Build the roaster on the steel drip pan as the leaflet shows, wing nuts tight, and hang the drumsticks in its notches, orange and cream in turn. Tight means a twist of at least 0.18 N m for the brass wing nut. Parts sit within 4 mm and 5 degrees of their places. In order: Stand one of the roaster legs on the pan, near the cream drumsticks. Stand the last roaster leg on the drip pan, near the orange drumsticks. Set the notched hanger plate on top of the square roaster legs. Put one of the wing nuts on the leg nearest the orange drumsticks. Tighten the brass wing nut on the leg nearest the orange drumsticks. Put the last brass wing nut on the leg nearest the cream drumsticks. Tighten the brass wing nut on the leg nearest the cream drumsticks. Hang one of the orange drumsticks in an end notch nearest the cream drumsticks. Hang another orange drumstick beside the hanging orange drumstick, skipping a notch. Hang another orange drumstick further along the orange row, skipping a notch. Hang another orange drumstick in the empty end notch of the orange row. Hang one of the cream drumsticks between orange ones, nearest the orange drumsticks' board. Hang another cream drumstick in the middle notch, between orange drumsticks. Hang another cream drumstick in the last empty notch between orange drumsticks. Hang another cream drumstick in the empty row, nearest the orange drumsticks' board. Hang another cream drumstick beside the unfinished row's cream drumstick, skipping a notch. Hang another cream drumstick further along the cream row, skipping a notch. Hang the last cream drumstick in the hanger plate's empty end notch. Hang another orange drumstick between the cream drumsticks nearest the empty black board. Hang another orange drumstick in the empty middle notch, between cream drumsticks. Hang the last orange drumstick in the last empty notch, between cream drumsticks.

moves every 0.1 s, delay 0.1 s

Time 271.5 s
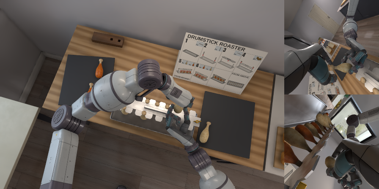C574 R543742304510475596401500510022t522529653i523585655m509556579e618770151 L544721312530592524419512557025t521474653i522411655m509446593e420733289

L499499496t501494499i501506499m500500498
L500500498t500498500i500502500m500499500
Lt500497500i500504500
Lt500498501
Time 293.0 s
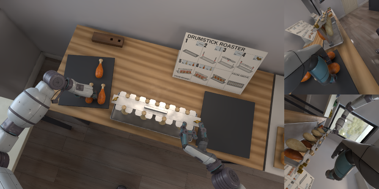C574 R557738283504511599400496505034t521521653i522595655m509555592e643722133 L424794333500600500400500503023t521473653i522412655m509446593e338735244

R478492505493498501500t500501500e503494524 Lt500499500i500504500
R475490507491498501500e502498529 Lt501495498i501509499m500500498
R471489508490498502500e499506534 Lt501491498i502513498m500501496
R468489508489497502500i500499500e496513538 Lt501489498i502512498
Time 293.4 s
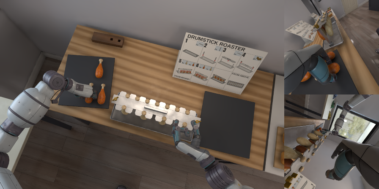C574 R547734286502523597400495503033t521522653i522594655m509555592e644720144 L424794333500600500400500503021t521472653i522414655m509446591e338735244

R461486510487497502500t500501500e493516549 Lt501488498i502512498m500500496
R454483511485497503500t500502500i500499500e488516563 Lm500500496
R449482514483497503500 Lm500500496
R447483516482497503500i500499500 Lm500500496
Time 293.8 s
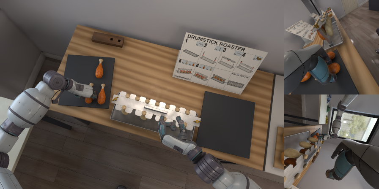C574 R529729290497542591400491501031t522523653i522593655m509555592e641727165 L424795333500600500400500503020t521472653i523415655m509446586e338735244

R447482517483497503500
R449483516483497503500t500501500i500498500 L500498500m500500496
R449483515483496503500 L500491500
R449483516483496503500t500502500 L500482499501500500500
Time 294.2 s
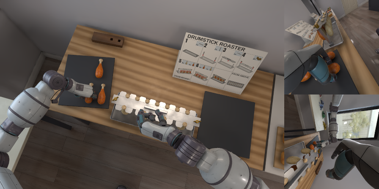C574 R506723296491563577401487499029t522524653i522592655m509555592e629729199 L424794333500600500400500503021t521472653i523415655m509446582e338735244

R450483516483497503500 L504472496504502498500m500499498
R451482516483497503500i500499500 L508467493507505496500
R451482514483497503500e458481551 L511473488511507495500
R453487514484497503500e459484544 L513481486513508493500m500499499
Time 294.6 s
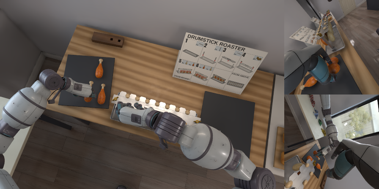C574 R484716303484581557402483498028t522525653i522591655m509555592e612724227 L426782332504600508400503508021t521472653i523415655m509445579e335732243

R460499515488498503500e464495531 L513486486514508492500
R471511515493499502500 L513487487514509492500
R484517512497500501500 L513487487514509493500
R494517508 L514488486514509493500
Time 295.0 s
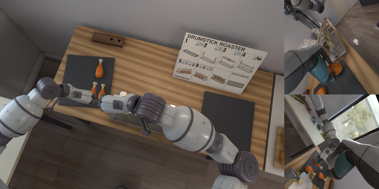C574 R468717308481588543402479498027t522525653i522591655m509555592e596720241 L432775326516595528403510522021t521472653i523415655m509445578e329728236

R500509504 L514486485514509492500
L514486484514509492500
L513487486514509493500e490490487
L513488488514509493500
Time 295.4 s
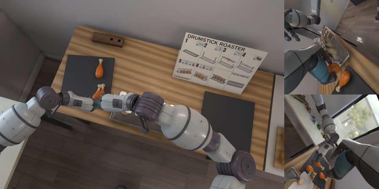C574 R468721310480588543402479498027t522525653i522591655m509555592e594723242 L439769321530585544408513537021t521472653i523415655m509445578e324724229

L514488489514509492500
R500501500 L515489487514509492500
L514489487514509493500
L513489487514509493500
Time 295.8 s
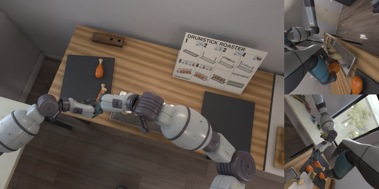C574 R467721310480588543402479498027t522525653i522591655m509555592e594723242 L446763316545570555416513552021t521472653i523415655m509445578e321723224

L513489486514509493500t502488497i501511497
L513489487514509493500e499512489
L514489487514509493500e502517491
L514489487514509493500e504523490
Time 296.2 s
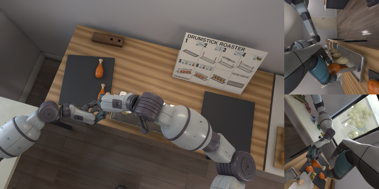C574 R467721310480588543402479498027t522525653i522591655m509555592e594723241 L452758310559552562425509565021t522471653i523415655m509445578e321726220

L514488487514509492500e507528489
L513485490514508493500
L512480493511507494500
L511476496508505496500
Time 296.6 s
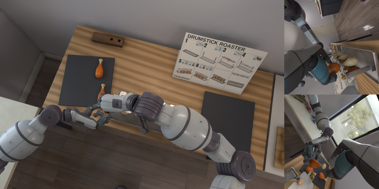C574 R467721310480588543402479498027t522525653i522591655m509555592e594723242 L459751305572532562434502575021t523471653i523415655m509445578e323737216

L508477500504503498500
L505483502e501496509
L503491502e500496506
Le500499502
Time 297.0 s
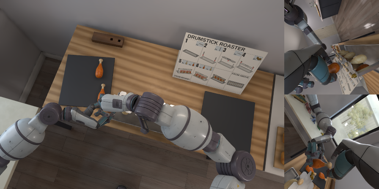C574 R467721310480588543402479499027t522525653i522591655m509555592e594723242 L462742305575527561437499578021t523471653i523415655m509445578e325739218

Lt500489499
hold
Rt499502500i500497500
R503501501t500505500i501494500
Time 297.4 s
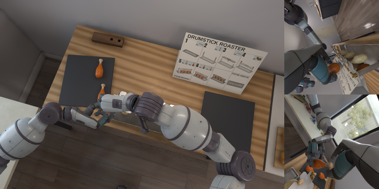C574 R467721310480588543402479498027t522525653i522591655m509555592e594723242 L462742305575527561437500578021t523472653i523415654m509445578e325739219

R505502501i501494500
R504502501t500505500i501494500
R501502500t500504500i501494500
R500501500t500504500i501494500
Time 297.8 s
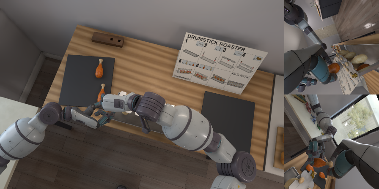C574 R469721310480588543402479498018t522531653i523583655m509555592e595723241 L462742305575527561437500578021t523472654i523415654m509445578e325739219

Rt500505500i500494500
Rt500505500i500494500
Rt499505500i500494500
Rt500501499i501498499
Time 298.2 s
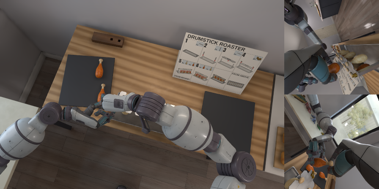C574 R469722310480588543402479498010t522535654i523577655m509555592e595723241 L462742305575527561437500578021t523472654i523415654m509445578e325739219

Rt500506498i501494498m500500499 Li501512498
Rt501510497i502490497m500499496 Lt499488498
Rt501512497i502488496
Rm500500496 Lt500492498i501508498
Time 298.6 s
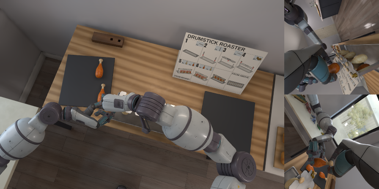C574 R469722310480588543402479499008t522536653i524575655m509554590e595723241 L462742305575527561437500578021t522472654i522415655m509445578e325739219

Rm500500496 L499500499t500498499i500502499
Rt501512497i501489497m500500496 Lt501500500i500499500
Rm500500496 Lt501501500
L499500499
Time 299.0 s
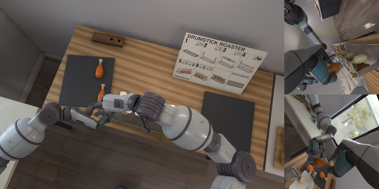C574 R469722310480588543402479499008t522536653i524575655m509554585e595724241 L462742305575527561437500578023t522473653i522413655m509445578e325739218

Rm500500496 L493497494t500501500i500499500
L486495489t500503500i500497500
L479493483499499501500t500507500i499492499m500501505e491500475
Rm500501498 L475493480496498502500t499500500i500499500m500502508e496514468
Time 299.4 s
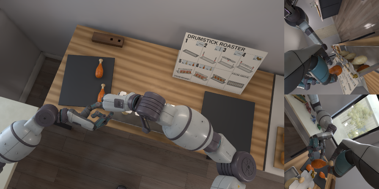C574 R469722310480588543402479498008t521537653i524575655m509554581e595724241 L458740302574527561437500578027t522475653i522411655m509445579e323737215

R504502497 L479501490492495504500t499501500i499499500m500501511e496506479
R510505495501500499500 L488510504488493506500t499503500i499497500e492482499
R523511491502500498500 L495516514485492508500i500495500m500499506
R534513487502500497500 L497514518485491508500t500499500i500500499
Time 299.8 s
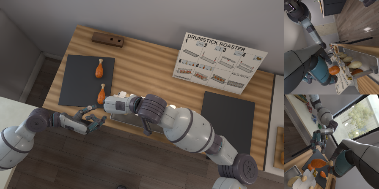C574 R471723308481588544402480498008t521537653i524575655m509555579e597724239 L450742300567541562431505572032t521478653i521406655m509446590e320736207

R541518481502500497500 L498515517485491508500t500501500i500499500
R543519477503500496500 L497514515485491509500t501500500
R544519477503500496500e536503460 L496514515485491509500t500501500e505491521
R544519478503500496500e535501459 L496514517485491508500e511513519
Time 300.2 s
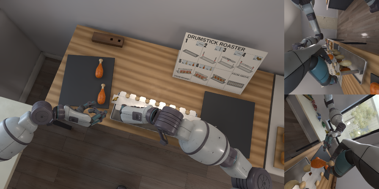C574 R490731300486586548401485498008t521537653i524575655m509555579e610728226 L448750307552562558421511560034t522479653i521405655m509446592e318720217

R544520479502500496500e533502457 L497516518485491508500e513515521
R544520479502500496500e531501455 L497515518485491509500i500501500
R544519479503499496500e529498452 L498514517485491509500
R544521478503499496500 L498515517485491508500t500499500
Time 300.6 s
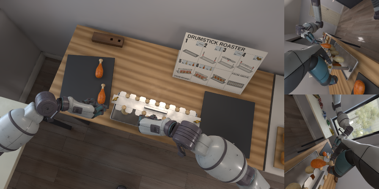C574 R509740291491585552400491497008t521537653i524575655m509555579e625728207 L445758314537580548412513546034t521479653i521405655m509446592e323725226

R543521478503500496500 L497515518485491508500
R541522479502501496500 L497516518485491509500
R539523482502500496500t503511498 L498516518486491509500
R538526487502500497500 L499516518485491509500i500501500
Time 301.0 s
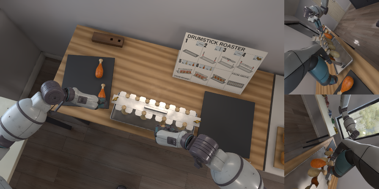C574 R528749282496582557400497497008t521537653i524575655m509555579e636727184 L444765321521593532405511531033t522479653i521405655m509446592e331731236

R527522497501500498500 L499516518485491509500
R514514508 L498516519486491508500t500499500
R504507511 L497521519486491508500
L497526519486491508500
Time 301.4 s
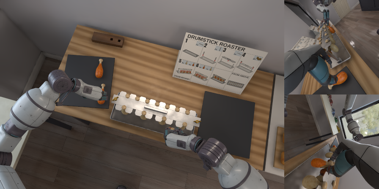C574 R538757282497582558400499496008t522537653i524575655m509555579e640727172 L442772328506599512401504516032t522478653i521406655m509446592e340736246

L499525512490494506500
L500522504
L500515499
hold
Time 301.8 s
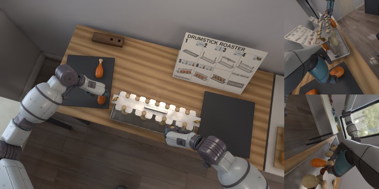C574 R538757283497582558400499496008t522537653i524575655m509555579e639727173 L442783332499600499400499509032t522478653i521406655m509446592e348740252

L500501500
L500501501500500500500
hold
hold
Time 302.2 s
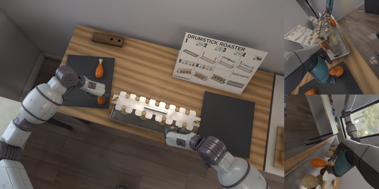C574 R538757283498582558400499496008t522537653i524575655m509555579e639727173 L441784332499600500400499509032t522478653i521406655m509446592e348741252

R501501504 L500503500500499500500
R504503510 L499508501
R506504516 L499516501500499500500
R507503521e497500511 L499521502500498499500
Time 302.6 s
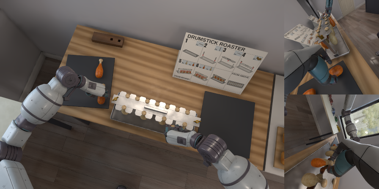C574 R539758285497582558400499496008t522537653i524575655m509555579e639728174 L441786332499600500400499508032t522478653i521406655m509446592e348742251

R506502519 L499521501
R504502514t501510498i502490497 L499516500t500499500i500501500
R502502507t500504499i501495499 L500509499t500496500i501505500
R501502502t500500499i500501500 L500503500t500495500i501505500
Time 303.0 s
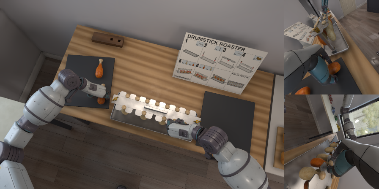C574 R541759293497582557400499496009t522536653i524575655m509555579e637728179 L441794333500600499400500506031t522477653i522406655m509446592e348744250

Rt500499500 Lt500495500i501505500
Lt500495500i500501500
Rt500499500i500502500 Lt500495500
Rt500498500i499503500 Lt499495500
